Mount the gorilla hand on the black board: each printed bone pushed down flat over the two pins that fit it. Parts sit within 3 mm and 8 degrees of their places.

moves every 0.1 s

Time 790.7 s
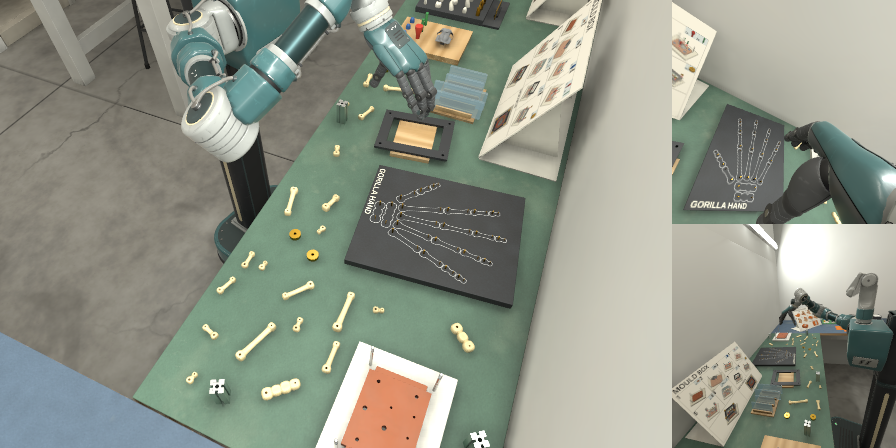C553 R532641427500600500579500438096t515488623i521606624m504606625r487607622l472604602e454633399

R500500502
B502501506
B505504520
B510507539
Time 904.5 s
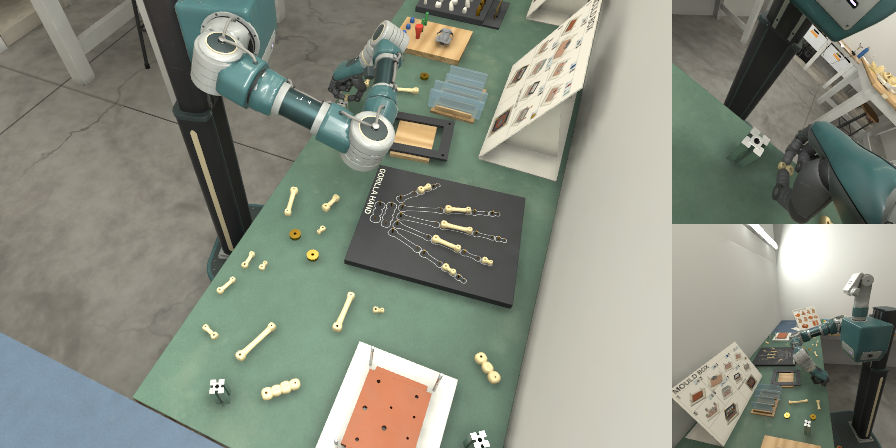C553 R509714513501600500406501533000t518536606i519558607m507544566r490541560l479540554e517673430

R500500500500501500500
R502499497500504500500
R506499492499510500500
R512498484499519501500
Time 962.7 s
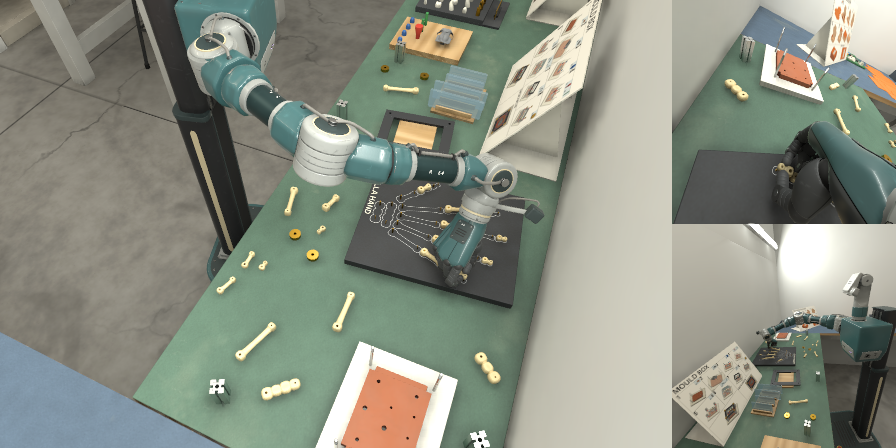C553 R565712371513598488430501428000t518535607i519555608m506544567r490542560l479541554e497642393

R500500500502501502500
R500500501504501504500
R499500501505501505500
R499500501505500505500
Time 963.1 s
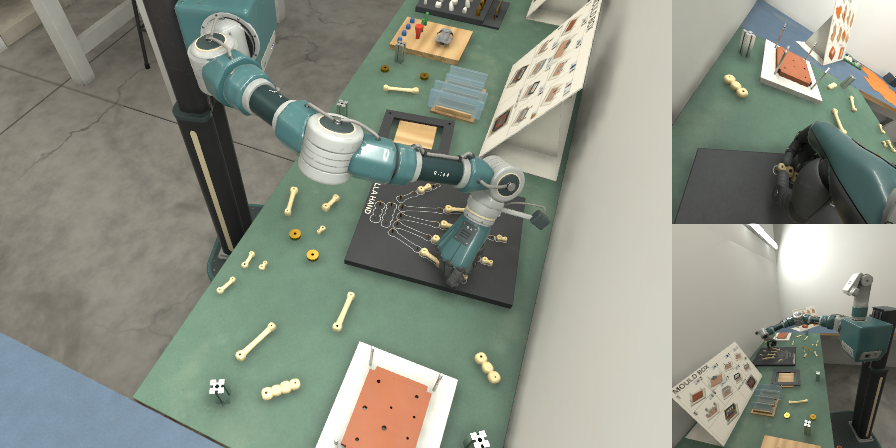C553 R565713371508599493429501429000t518535607i519555608m506544567r490542560l479541554e499643395

R499500501501500501500
R499500502498500498500
R498499502497500497500
R499499501
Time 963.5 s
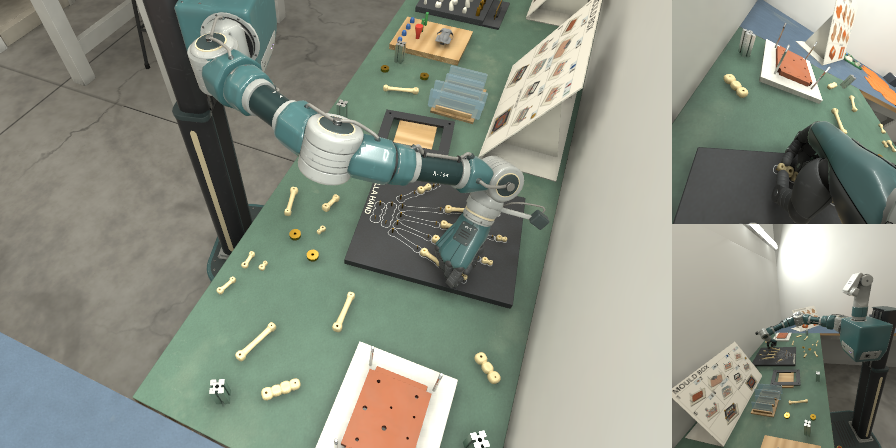C553 R565713371509599492429501429000t518535607i519555608m506544567r490542560l479541554e499643395

hold
hold
hold
R498498502498499497500
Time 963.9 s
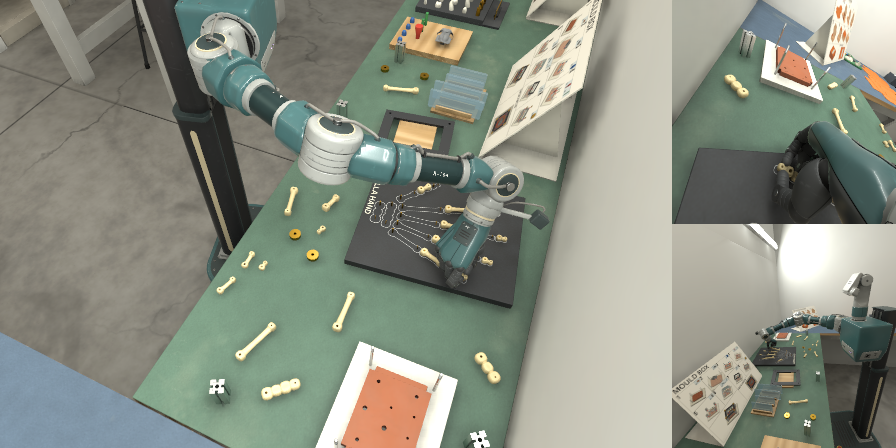C553 R565713371510599491429501429000t518535607i519555608m506544567r490542560l479541554e499643395

R498497502496497495500
R498497502496496496500
R499498501499497499500e500495500
R500499501502497502500e504497503
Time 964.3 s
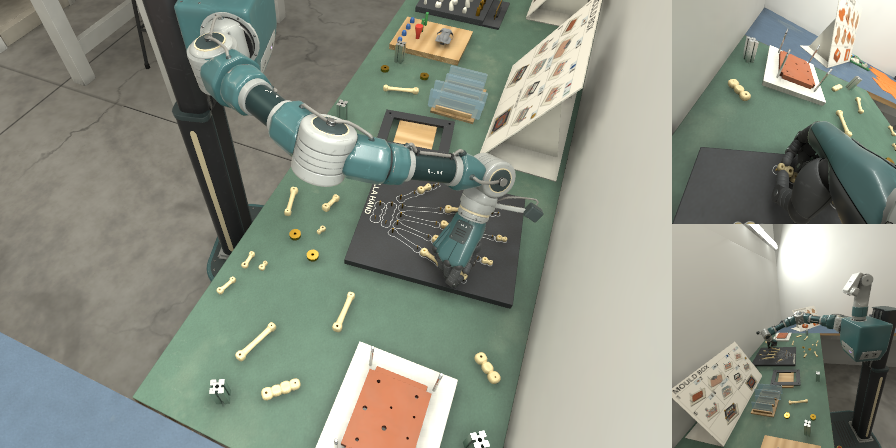C553 R565712371514598489433501426000t518535607i519555608m506544567r490542560l479541554e496641393

R500499501504496505500
R500500501504496506500
R500500501504498505500
R499501501501500501500
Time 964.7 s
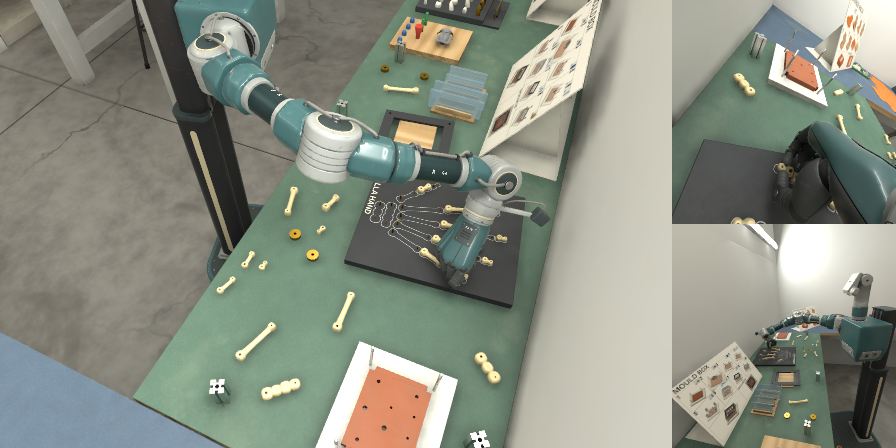C553 R565713371507600495436501423000t518535607i519555608m506544567r490542560l479541554e498641395

R498501501498500497500
hold
hold
hold
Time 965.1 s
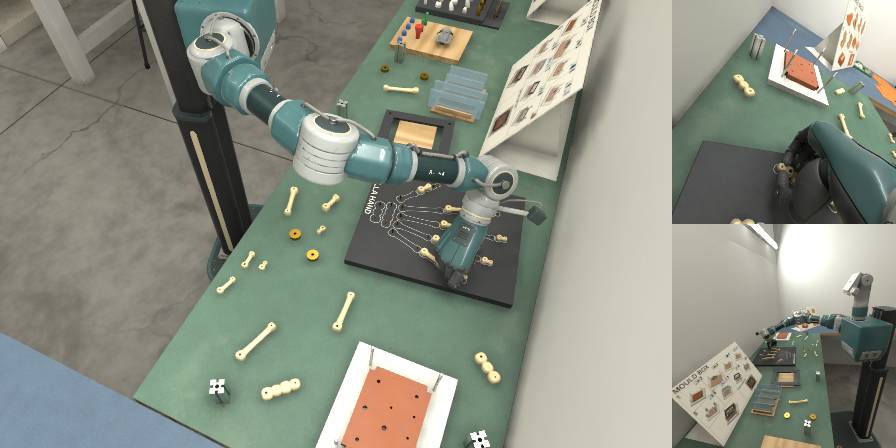C553 R565713371510599493436501423000t518535607i519555608m506544567r490542560l479541554e497641394

R500500502
hold
hold
R498499501
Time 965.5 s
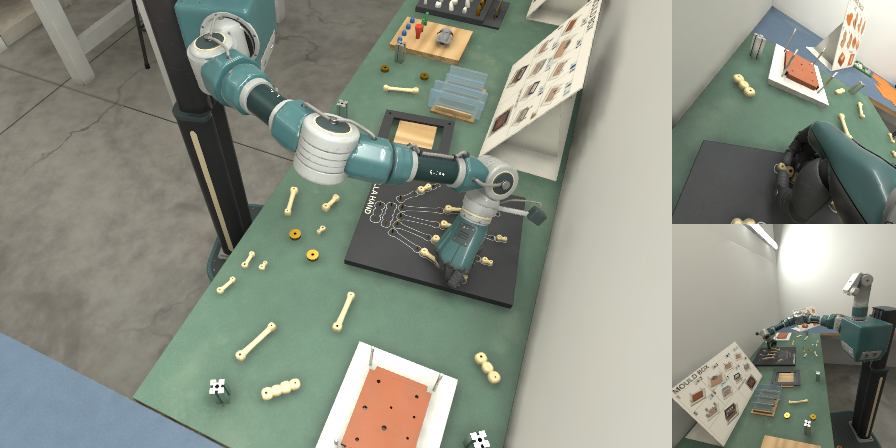C553 R565713371510599493436501423000t518535606i519556608m506544567r490542560l479541554e497641394

R498500501
R499500501
hold
hold
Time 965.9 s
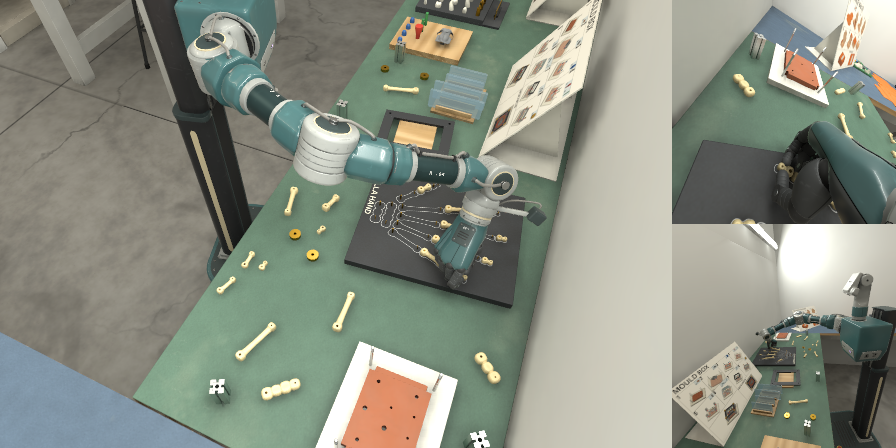C553 R565714371510599493436501423000t518535607i519556608m506544567r490542560l479541554e497641394

hold
R499501502
R500502502
R500502502
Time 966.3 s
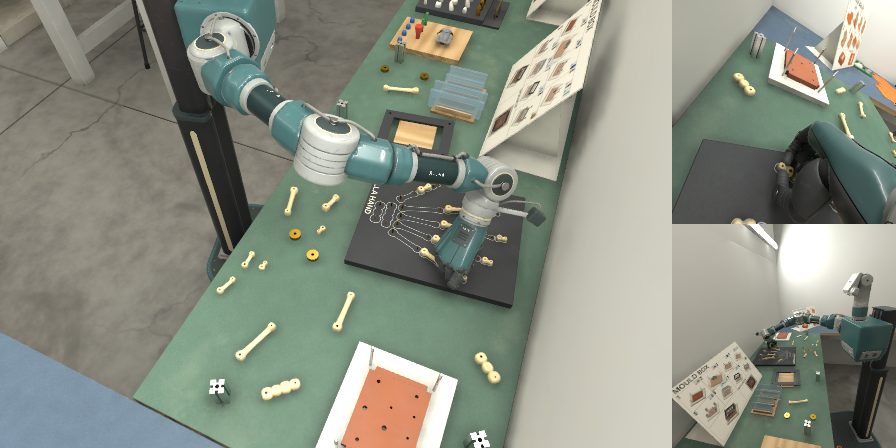C553 R565714371510599493436501423000t518535606i519556608m506544567r490542560l479541554e497642394

R499501501
hold
hold
hold
Rt500501499i500498499
